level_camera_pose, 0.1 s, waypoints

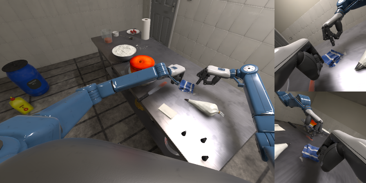R 472 584 612, -44 88 15, -73 -45 51, 0, tips 30 62 114, 25 66 176, 9 62 105, -14 57 94, -32 55 85. L 324 581 623, 35 92 17, -69 38 -62, 0, tips 30 -63 114, 25 -66 176, 8 -62 105, -14 -57 94, -31 -55 84. Camera 654, 0 75 67, 100 0 0
R618646403456588515427455551000t500500500i500500500m500500500r500500500l500500500 L581645406535592517431538438000t500500500i500500500m500500500r500500500l500500500

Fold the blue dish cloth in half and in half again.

R608649396454588515427453550000i500502500 L586647406537591518431540440000i500499501
